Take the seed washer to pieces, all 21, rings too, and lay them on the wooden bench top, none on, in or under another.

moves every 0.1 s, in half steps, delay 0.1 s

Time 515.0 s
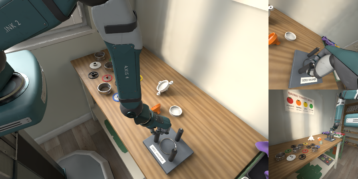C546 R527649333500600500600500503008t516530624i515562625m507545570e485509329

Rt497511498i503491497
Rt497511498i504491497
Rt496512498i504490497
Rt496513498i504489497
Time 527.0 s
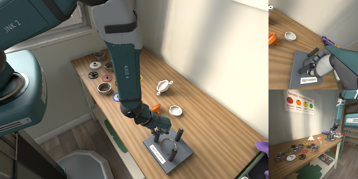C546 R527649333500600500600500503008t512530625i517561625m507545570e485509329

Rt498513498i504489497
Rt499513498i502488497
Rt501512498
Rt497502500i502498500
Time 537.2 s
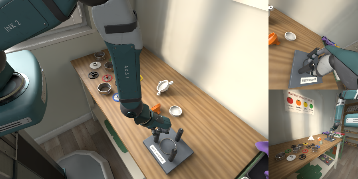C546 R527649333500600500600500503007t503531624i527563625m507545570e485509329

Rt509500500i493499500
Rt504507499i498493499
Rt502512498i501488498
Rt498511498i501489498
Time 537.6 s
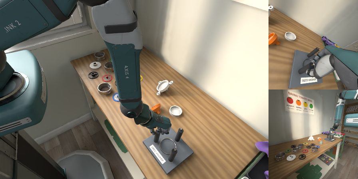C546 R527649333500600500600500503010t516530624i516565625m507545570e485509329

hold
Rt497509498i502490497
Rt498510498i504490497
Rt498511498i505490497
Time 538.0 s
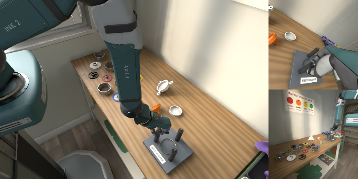C546 R527649333500600500600500503007t513531625i516563626m507545570e485509329

Rt498512498i505490497
Rt498513498i503489497
Rt499513498i502488497
hold
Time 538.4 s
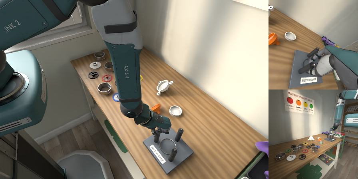C546 R527649333500600500600500503004t507534625i523561625m507545570e485509329

Rt498502500i503498500
Rt497499500i503500500
Rt496498500i504502500
Rt499497500i502503500
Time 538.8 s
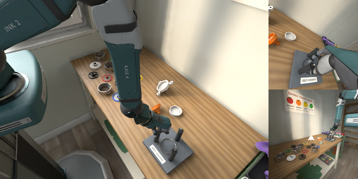C546 R527649334500600500600500503001t502536625i528559626m507545570e485509329

Rt505494500i496506500
Rt512492500i489507500
Rt514493500i486506500
Rt511498500i490501500
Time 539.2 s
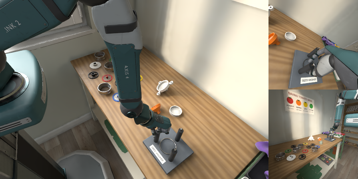C546 R527649333500600500600500503011t509529625i522566626m507545570e485509329

Rt506504499i496495499
Rt502510498i500490498
Rt500512498i501488498
Rt498510498
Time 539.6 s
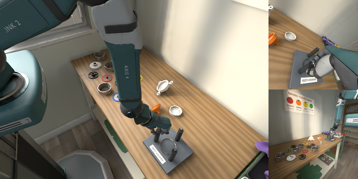C546 R527649333500600500600500503008t517530624i515563625m507545570e485509329

Rt497509498i502491497
Rt497509498i503491497
Rt497510498i504491497
Rt497511498i505490497
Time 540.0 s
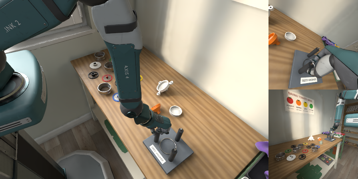C546 R527649333500600500600500503006t513532624i516561625m507545570e485509329

Rt497509498i504493498
Rt497505500i504497500
Rt498504500i503497500
hold
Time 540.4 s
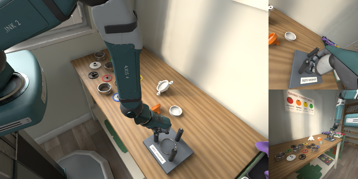C546 R527649333500600500600500503000t509543622i522552623m507545570e485509329

Rt493492502i505507503
Rt491489502i507510503
Rt493490501i505509502
Rt500492500i499507500
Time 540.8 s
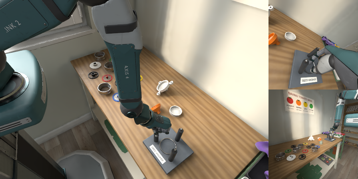C546 R527649333500600500600500503000t503538624i528556625m507545570e485509329

Rt509492500i492508500
Rt514493500i487507500
Rt513496500i488503500
Rt508501499i494498499
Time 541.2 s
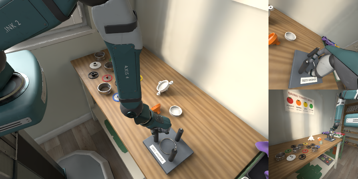C546 R527649333500600500600500503011t509529625i522566626m507545570e485509329

Rt503508499i499492499
Rt501511498i501488498
Rt498510498i501490498
hold
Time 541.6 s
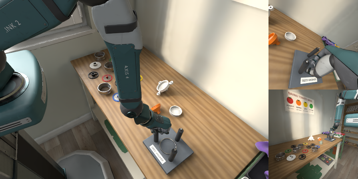C546 R527649333500600500600500503003t517534624i516560624m507545570e485509329

Rt497503499i502497499
Rt497502500i503498499
Rt496502500i503498499
Rt496503500i503498500
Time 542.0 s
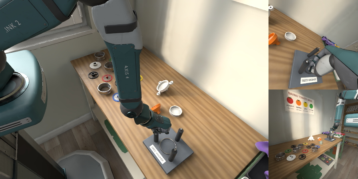C546 R527649333500600500600500503000t513540622i518553623m507545570e485509329

Rt496504500i503498500
Ri503498500
Rt498503501i503497500
Rt494493502i505506503
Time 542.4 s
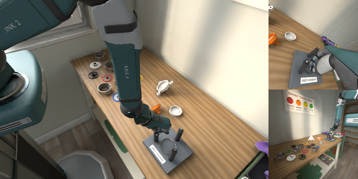C546 R527649333500600500600500503000t509544622i522551622m507545570e485509329

Rt492491502i506509503
Rt492491501i506509502
Rt498493500i502507500
Rt506492500i495507500
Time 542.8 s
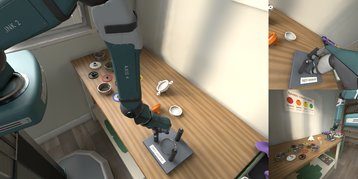C546 R527649333500600500600500503001t501536625i529558625m507545570e485509329

Rt513492500i488507500
Rt515494500i487505500
Rt510499500i491500500
Rt505506499i497494499
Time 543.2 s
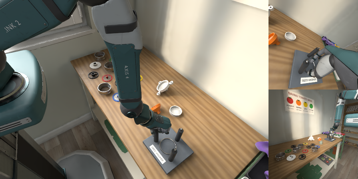C546 R527649333500600500600500503013t512528625i519567625m507545570e485509329

Rt501511498i500489498
Rt500511498i501489498
Rt497507498
Ri502496499
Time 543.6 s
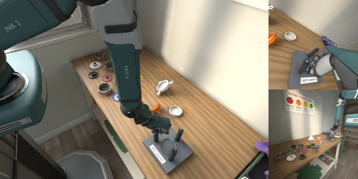C546 R527649333500600500600500503000t517537623i516557624m507545570e485509329

Rt496502499i502498499
Rt496502500i503498499
Rt496503501i503498500
Rt497504501i504498500
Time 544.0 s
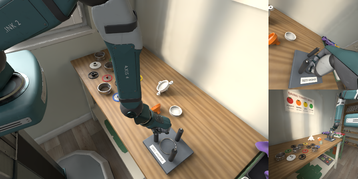C546 R527649333500600500600500503000t512540622i519553622m507545570e485509329

Rt497504500i504498500
Rt498504500i503498500
Ri501498500
Rt493491502i505507503
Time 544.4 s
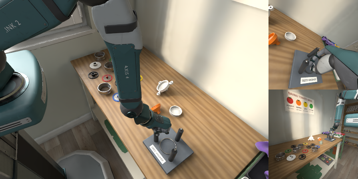C546 R527649333500600500600500503000t508545623i524551623m507545570e485509329

Rt491489502i507510503
Rt493489501i505510502
Rt502491500i498508500
Rt510492500i490508500
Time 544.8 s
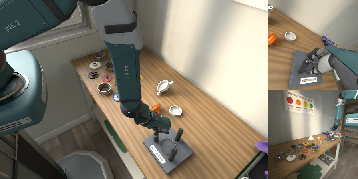C546 R527649333500600500600500503003t500534625i530560626m507545570e485509329

Rt515493500i487506500
Rt512497500i490502500
Rt507503499i495496499
Rt502509498i499491498
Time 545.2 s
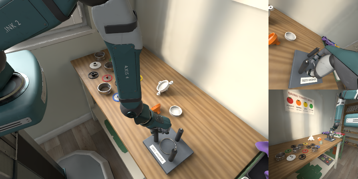C546 R527649333500600500600500503013t514527625i517567625m507545570e485509329

Rt501512498i501488498
Rt498509498
Rt497505499i501495499
Rt497502499i502498499
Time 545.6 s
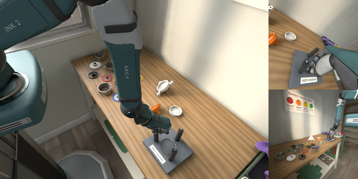C546 R527649333500600500600500503000t516538623i516555624m507545570e485509329

Rt497502500i503498499
Rt496502500i503498500
Rt496503500i504498500
Rt497504500i504498500
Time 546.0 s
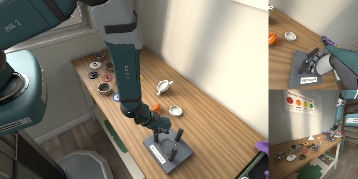C546 R527649333500600500600500503000t512541623i519553623m507545570e485509329

Rt497504501i503497500
hold
Rt493493501i504507502
Rt492490501i507509502
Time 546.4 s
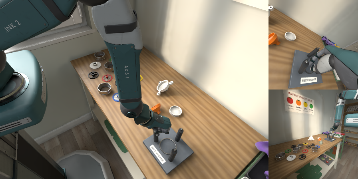C546 R527649333500600500600500503000t508544623i524550623m507545570e485509329

Rt493490501i506509502
Rt499492501i501507501
Rt507492500i493508500
Rt513493500i487507500
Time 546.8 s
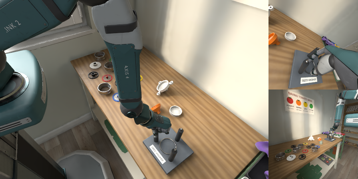C546 R527649333500600500600500503004t500534625i530560625m507545570e485509329

Rt514495500i488505500
Rt509500500i493499500
Rt504507499i498493499
Rt501511498i500488498
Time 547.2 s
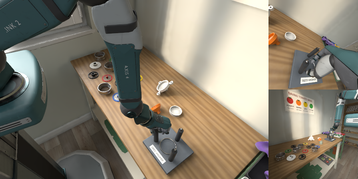C546 R527649333500600500600500503013t515528625i516567625m507545570e485509329

Rt498510498i501489498
hold
Ri501497499
Rt498502499i501499499
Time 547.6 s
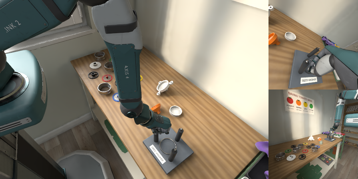C546 R527649333500600500600500503000t515539623i517555623m507545570e485509329

Ri502499499
Rt497502500i502499500
Ri502499500
Rt497502500i502499500
Ri502499500
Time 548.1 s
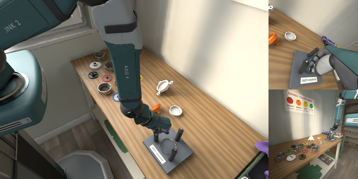C546 R527649333500600500600500503000t511541623i519553623m507545570e485509329

Rt501500500i502500500
Rt499495501i502504501
Rt496489502i503510502
Rt494488502i503511502
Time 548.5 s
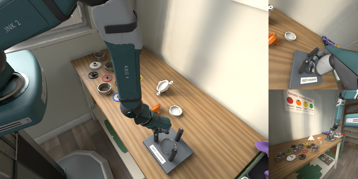C546 R527649333500600500600500503000t510539623i522555623m507545570e485509329

Rt498491501i501509501
Rt503494500i497506500
Rt507496500i493503500
Rt508497500i493502500
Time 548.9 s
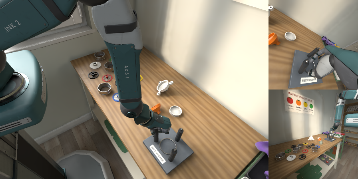C546 R527649333500600500600500503012t509528624i522566625m507545570e485509329

Rt499500500i501500500
Rt501500500i498500501m500499503
Rt502500500i497500501m500499504
Rt504496500i497503500
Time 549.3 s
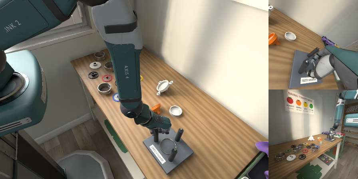C546 R527649333500600500600500503014t512527624i518568626m507544572e485509329

Rt502492500i498507500
hold
Rt500496500
Ri500501500
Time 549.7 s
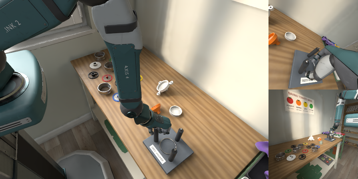C546 R527649333500600500600500503024t515520625i515574626m507544574e485509329

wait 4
R499500502
R499502506
R496504511500498500500
R495504513500496500500
R494504515500496500500
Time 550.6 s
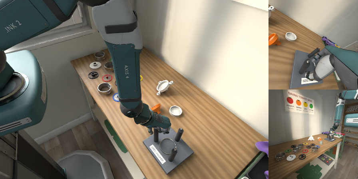C546 R527649335500600500600500503025t515519625i515574626m507544574e485510329

R495504518500496500500
R496504516
R496502511500498500500
hold
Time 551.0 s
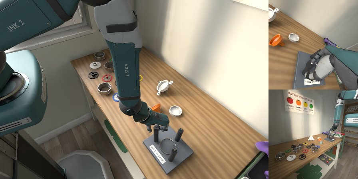C546 R526650338500600500600500506025t515519625i515574626m507544574e485510331

hold
hold
R502500501t500506500i500494500
R504500502
Rt500506500i500494500
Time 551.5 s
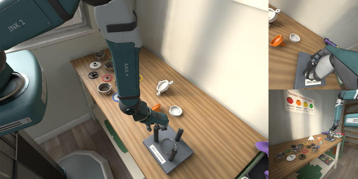C546 R526650338500600500600500506023t515520625i515573626m507544574e485510332

Rt500505500i500493500
Rt500504500i500494500
Rt500505500i500493500
Rt500505500i501493500
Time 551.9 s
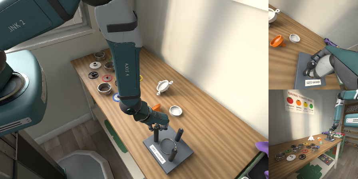C546 R526650339500600500600500506012t515527625i515564626m507544574e485510332

Rt500501499i500497499
Rt500505498i501494497m500500499
Rt501509497i502491496m500500497
Rt501510497
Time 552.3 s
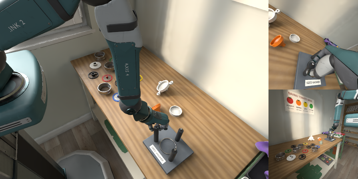C546 R526650339500600500600500506009t515528624i515561625m507544574e485511332

Rm500500497
Rt501509498m500500497
Rm500500497
Rm500500497
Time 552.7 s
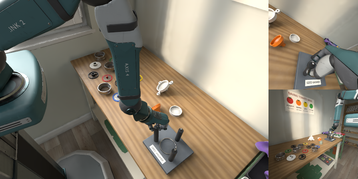C546 R526650339500600500600500506008t515529624i516561625m507544570e485510332

hold
Rm500500497
R500498500
R502496501m500500497
R502492501
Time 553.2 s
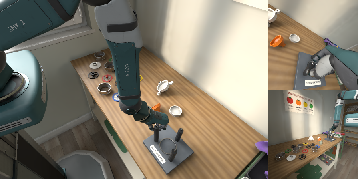C546 R526650339500600500600500506008t515529624i516561625m507544565e485510332

R500492500
R500492500m500501498
R500492500
R500490500
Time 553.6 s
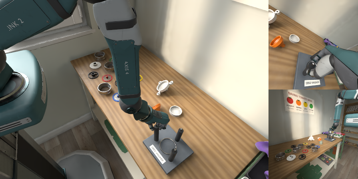C546 R527649339500600500600500506008t515529624i516561625m507545563e484509332

R500490500
R500490500
R500492500
R500492500
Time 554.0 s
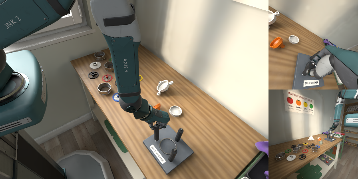C546 R527647339500600500600500506009t515529624i516561625m507545562e483507332

hold
hold
Rt502509498i500492498
hold
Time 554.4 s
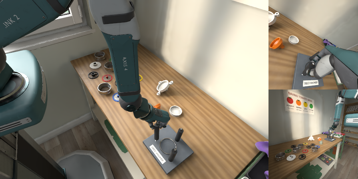C546 R526646339500600500600500506009t515529624i516561625m507545562e483506332

R499498502
R496498507500498500500
R491498513500496500500
R485500519500494500500
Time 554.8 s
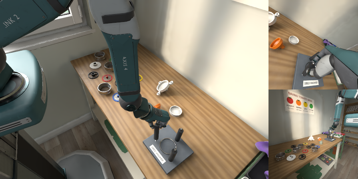C546 R526646339500600500600500507009t516530624i515562625m507545562e483506332

R479502523500494500500
R471508525500492500500
R465514527500492500500
R462516527500492500500
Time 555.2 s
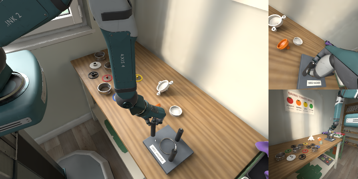C546 R522646344500600500599500511008t516530624i515562625m507545562e482506335

R462518527502492501500
R468522521
R480524512500496500500
R493520505
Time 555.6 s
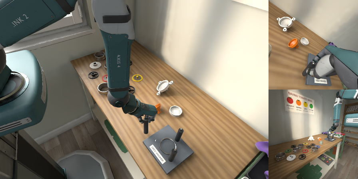C546 R515650349500600500599500516008t516530624i515562625m507545562e484509339

R499516502
hold
R499504502
hold
